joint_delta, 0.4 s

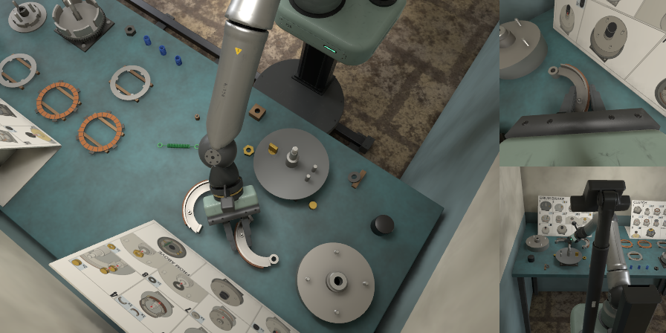R joints -6 50 6 87 -101 -26 -111, 726 231 21, 47 58 -67, 77 -63 0, 24. Torso joints 485. Camera 811 318 863, -27 -19 -94, -58 81 0

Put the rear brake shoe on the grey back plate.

R508423490565461451508476
